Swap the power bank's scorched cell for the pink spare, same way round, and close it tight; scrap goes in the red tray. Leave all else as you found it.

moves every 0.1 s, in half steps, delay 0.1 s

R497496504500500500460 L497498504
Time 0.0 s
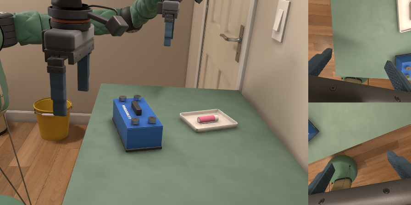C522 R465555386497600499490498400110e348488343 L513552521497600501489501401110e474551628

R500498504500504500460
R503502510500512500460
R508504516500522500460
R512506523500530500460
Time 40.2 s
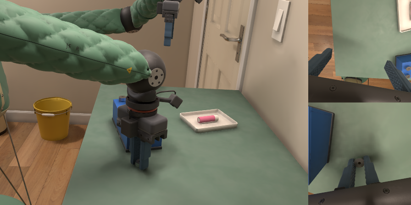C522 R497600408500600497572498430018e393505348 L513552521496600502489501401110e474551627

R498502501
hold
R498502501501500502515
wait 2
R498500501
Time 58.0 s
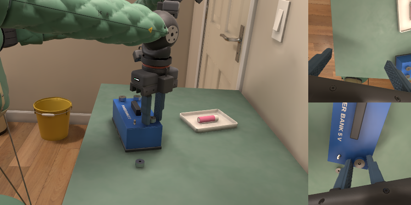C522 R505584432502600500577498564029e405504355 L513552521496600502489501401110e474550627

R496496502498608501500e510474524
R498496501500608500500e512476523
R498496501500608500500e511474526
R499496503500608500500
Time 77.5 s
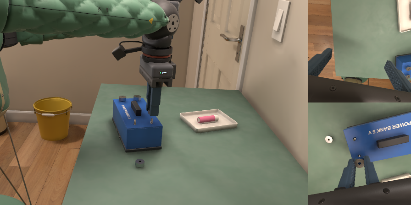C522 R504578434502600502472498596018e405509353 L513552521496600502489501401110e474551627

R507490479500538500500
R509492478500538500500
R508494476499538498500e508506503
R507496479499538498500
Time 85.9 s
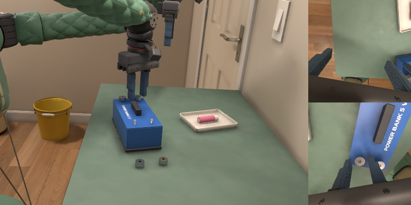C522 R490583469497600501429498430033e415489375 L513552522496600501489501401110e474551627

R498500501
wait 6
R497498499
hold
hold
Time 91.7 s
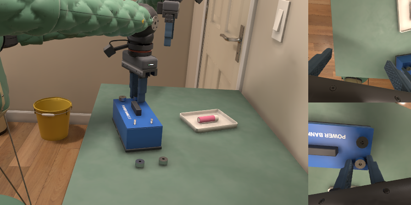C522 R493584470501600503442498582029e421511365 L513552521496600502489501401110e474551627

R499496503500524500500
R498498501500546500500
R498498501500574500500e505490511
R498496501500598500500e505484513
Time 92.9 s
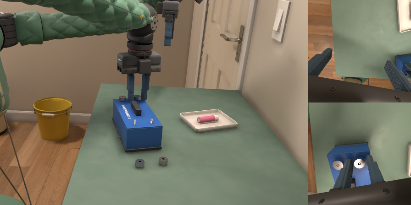C522 R495584467502600498594498534029e417495372 L513552522496600501489501401110e474550627

R498496501500608500500e501466533
R498498501500606500500e504474530
R498496501500608500500e509490518
R497496499500606500500e513504507
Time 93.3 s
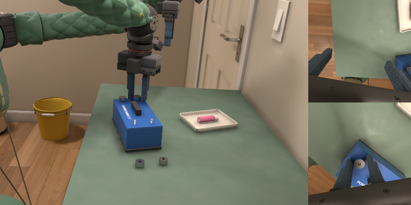C522 R493584466500600497589498455029e415486377 L513552522496600501489501401110e474551627

R497498499500608500500e513508504
R497498499500608500500e514510506
R498498501500606500500e516512505
R498498501500608500500e516512505
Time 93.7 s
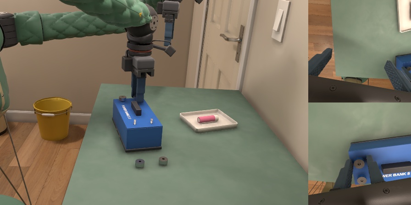C522 R491584466498600498530498405029e414485377 L513552522496600501489501401110e474551627

R498498501500608500500e515510504
R496496502500608500500e513510504
R496496502500608500500e513510504
R498496501500606500500e513510504
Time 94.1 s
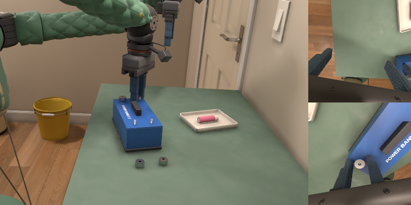C522 R490584468497600500442498419029e415486378 L513552522496600501489501401110e474551627

R498496501500604500500e513508504
R497496499500608500500e513508504
R497496499500610500500e513508504
R498498501500602500500e513510504
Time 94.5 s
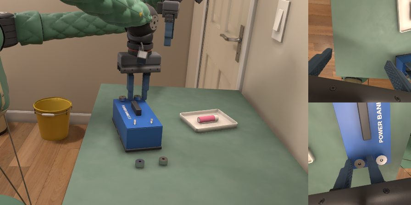C522 R491584469497600502403498475029e415485378 L513552522496600501489501401110e474550627

R498498501500584500500e513510504
R498498501499560498500e513510504
R498496501499532498500e513510504
R498498501500510500500
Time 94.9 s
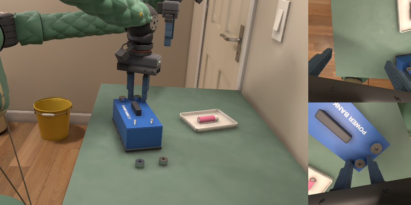C522 R492584470499600503405498530029e415485377 L513552522496600501489501401110e474551627

hold
R498496501500500500480
hold
hold
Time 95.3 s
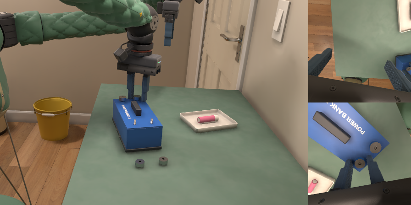C522 R492584470499600503405498532020e415486378 L513552522496600501489501401110e474551627

hold
hold
hold
R498498501500478500500
R498498501500452500500
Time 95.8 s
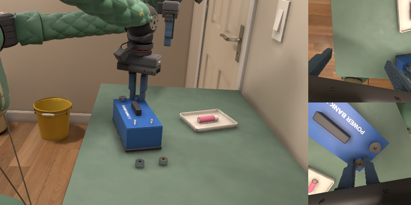C522 R492584470499600503405498532018e415486378 L513552522496600501489501401110e474551627

R498498501500424500500e522542482
R498498501500404500500e524552477
R498498501500394500500e523552479
R498498501502392499500e522552482
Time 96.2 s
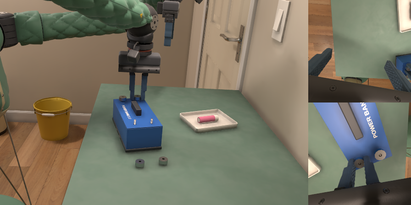C522 R491584469498600502402498480018e417492374 L513552522496600501489501401110e474551627

R498498501503394501500e523550484
R498498501500394500500e524548486
R498498501500392500500e523546488
R498498501500392500500e521544489
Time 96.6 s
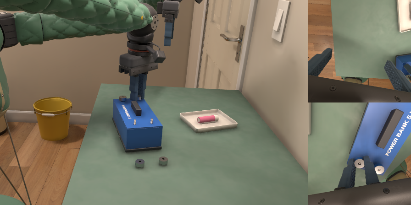C522 R490584468497600500446498416018e419500369 L513552522496600501489501401110e474550627

R498498501500392500500e521544492
R498498501500392500500e519542493
R498498501500394500500e517540494
R498496501500392500500e518538495
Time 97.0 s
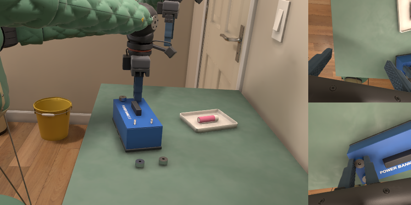C522 R492584466498600498534498406018e421510365 L513552522496600501489501401110e474551627

R498496501500392500500e518538495
R498496501500392500500e518536495
R498496501500392500500e517534498
R498496501500394500500e515534499
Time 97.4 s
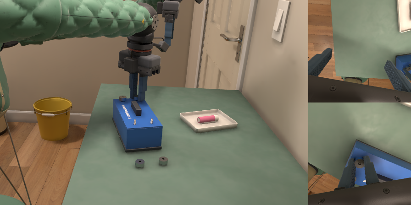C522 R493584466500600497587498451018e422515364 L513552522496600501489501401110e474550627

R498496501500396500500e511514504
R498496501500396500500e508496507
R498496501500394500500e510506506
R498496501500392500500e514524502
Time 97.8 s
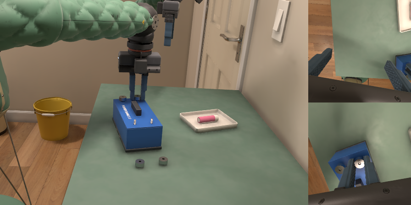C522 R495584467502600498597498526018e423516363 L513552521496600501489501401110e474550627

R498496501500396500500e508504507
R498496501500398500500e506494508
R498498501500396500500e511510504
R496498502500398500500e511514504
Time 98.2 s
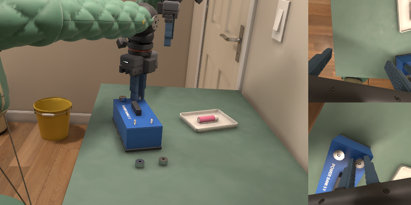C522 R495584468503600500549498587018e423517363 L513552521496600502489501401110e474551627

R496498502500398500500e506496508
R496498502500396500500
R496498502500410500500e508498507
R498496501500428500500e503478514
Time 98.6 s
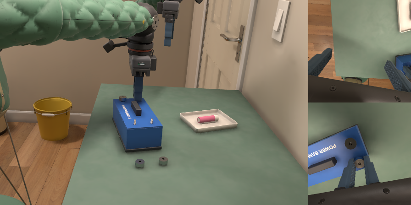C522 R494583470502600502475498597018e423516363 L513552521496600501489501401110e474550627

R498496501500456500500e501474515
Re505490511
hold
R498496501500500500500
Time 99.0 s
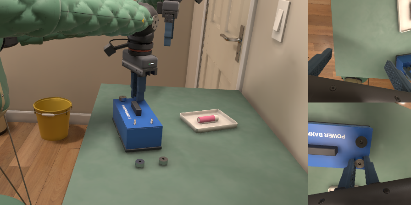C522 R493583470501600503443498582018e422512365 L513552522496600501489501401110e474551627

hold
R498496501500500500514
R498496501500500500511
hold
hold
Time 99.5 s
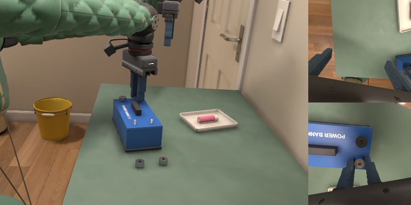C522 R493583470501600503443498582029e422512365 L513552522496600501489501401110e474551627

hold
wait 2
R496498502500514500500e505484513
R496498502500536500500e498460523
R498496501499562498500
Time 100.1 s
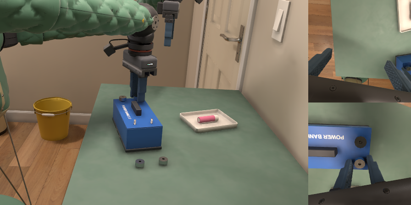C522 R494584470501600503449498586029e421510365 L513552521496600502489501401110e474551627

R498496501500588500500
R498496501500602500500
R498496501500602500500e504476521
R498496501500600500500e508494512
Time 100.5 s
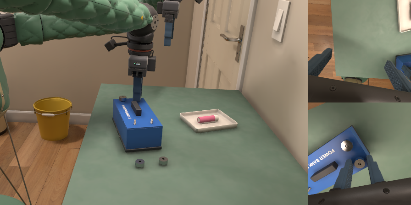C522 R495583469503600502512498599029e419500369 L513552522496600501489501401110e474551627

R498498501500604500500e507490514
R498498501500608500500e505478522
R498496501500606500500e503470528
R498496501498606501500e502466530
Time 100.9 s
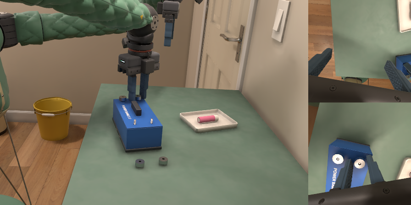C522 R495584467503600500579498562029e417495372 L513552521496600502489501401110e474551627

R498496501500608500500e503464532
R498496501500608500500e504470530
R498496501500606500500e507488519
R498498501500608500500e512504510
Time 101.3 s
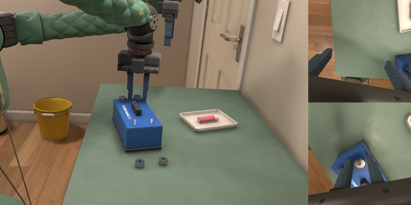C522 R494583466501600498599499486029e415486377 L513552522496600501489501401110e474550627

R498496501500608500500e513510504
R497496499498606501500e515510504
R496498500500606500500e513510504
R496496502500608500500e513508504
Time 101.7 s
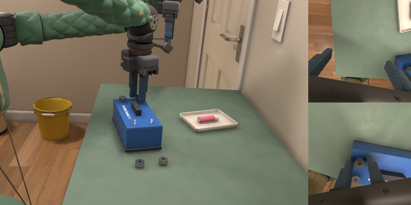C522 R492583466499600497558498419029e415485378 L513552522496600501489501401110e474551627

R498496501500608500500e513510504
R498496501500608500500e513510504
R498498501500608500500e513510504
R498496501500610500500e513508504
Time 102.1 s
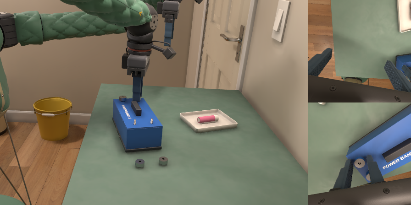C522 R491583467497600499472498404029e414485378 L513552522496600501489501401110e474551627

R498498501500608500500e513510504
R498498501500608500500e513510504
R498498501500608500500e515510504
R497496499500608500500e515510504
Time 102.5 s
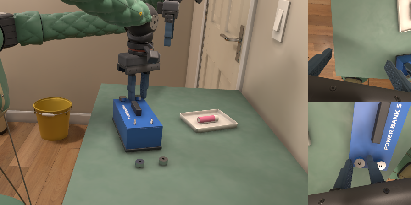C522 R491583469497600501416498445029e414485378 L513552522496600501489501401110e474551627

R497498499500606500500e513510504
R498498501499596498500e513510504
R498498501499578498500e513510504
R498498501500552500500e513508504
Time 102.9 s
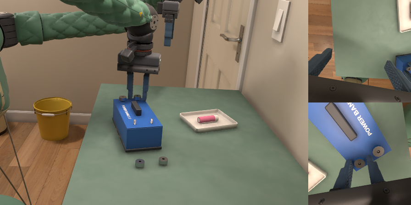C522 R492583470499600503401498516029e415485378 L513552522496600501489501401110e474551627

R498498501500524500500e513508504
R498496501
hold
R498496501500500500480
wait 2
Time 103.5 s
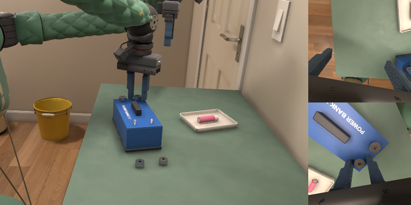C522 R492583470499600503405498532029e415485378 L513552522496600501489501401110e474551627

hold
hold
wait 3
R498498501500476500500
R498498501500450500500
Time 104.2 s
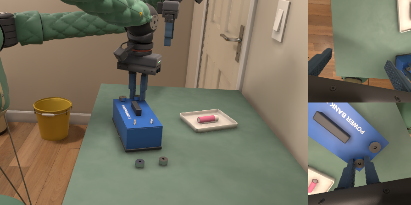C522 R492583470499600503405498532019e415485378 L513552522496600501489501401110e474551627

R498498501500426500500e521542483
R497498499500406500500e524552477
R497498499500396500500e524554477
R497498499500392500500e523552479
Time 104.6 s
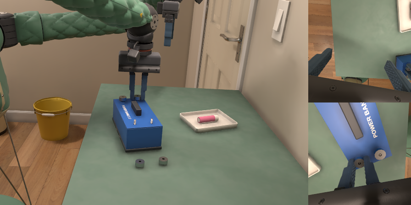C522 R491583470498600502402498480018e416492374 L513552522496600501489501401110e474551627

R498498501500392500500e521550483
R498498501501394502500e521546487
R498498501501392502500e521546487
R498498501500390500500e521544487
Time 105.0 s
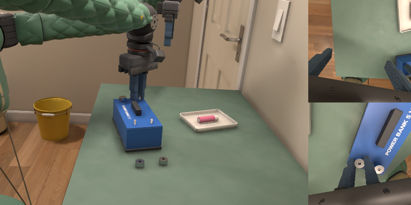C522 R490583468497600499455498411018e419502368 L513552522496600501489501401110e474551627

R500498500500392500500e520542490
R500498500500390500500e521542492
R500498500500392500500e519540493
R500496500500394500500e517538494
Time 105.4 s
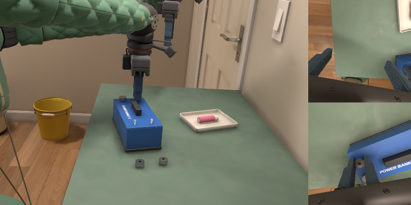C522 R491583466498600497525498403018e421508366 L513552522496600501489501401110e474551627

R498498501500394500500e517538494
R498498501500392500500e516536496
R498498501500394500500e516534496
R498498501500392500500e517536498
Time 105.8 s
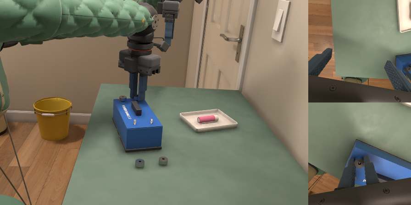C522 R493583466501600497591498460018e423516363 L513552522496600501489501401110e474551627

R497498504500396500500e511514504
R497498504500394500500e506498508
R497496504500396500500e509506504
R497496504500396500500e513524500
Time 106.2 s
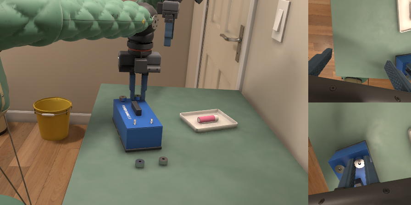C522 R495583467502600498596498527018e423516363 L513552521496600502489501401110e474551627

R496496502500394500500e510504506
R496496502500398500500e506494508
R496496502500398500500e509510504
R496496502500396500500e511516504
